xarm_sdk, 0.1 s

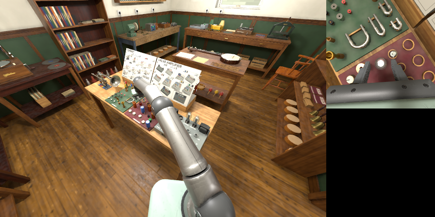R 730 423 101, 34 21 -92, 52 -85 0, 49. Head 5 46. Camera 13 157 718, 70 6 -72, 8 -100 0
arm.set_servo_cartesian([729.7, 423.0, 101.4, 179.9, -23.6, 31.3])
arm.set_gripper_position(381)
head.move(4.5, 45.8)

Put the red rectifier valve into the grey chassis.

arm.set_servo_cartesian([733.5, 425.3, 85.4, 180.0, -23.9, 31.4])
head.move(4.4, 45.8)
